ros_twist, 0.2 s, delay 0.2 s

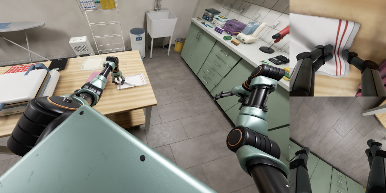R 656 -237 162, 0 0 -100, 0 100 0, 126, tips 0 -75 146, 12 74 147, -12 74 147. L 513 562 17, 1 0 -100, -77 64 0, 21, tips 0 19 145, 12 -19 146, -12 -19 146. Camera 115 38 681, 49 30 -82, 53 -85 0

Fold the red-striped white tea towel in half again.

right_twist: {linear: {x: 0.000, y: 0.000, z: 0.000}, angular: {x: 0.00, y: 0.00, z: 0.00}}
right_gripper: {position: 0.126}
right_thumb: {thumb_x: 0.000, thumb_y: 0.000, thumb_z: 0.000}
right_index: {index_x: 0.000, index_y: 0.000, index_z: 0.000}
right_middle: {middle_x: 0.000, middle_y: 0.000, middle_z: 0.000}
left_twist: {linear: {x: 0.009, y: -0.008, z: 0.000}, angular: {x: 0.00, y: 0.00, z: 0.00}}
left_gripper: {position: 0.009}
left_thumb: {thumb_x: 0.000, thumb_y: -0.010, thumb_z: -0.001}
left_index: {index_x: 0.000, index_y: 0.010, index_z: 0.000}
left_middle: {middle_x: 0.000, middle_y: 0.016, middle_z: -0.001}
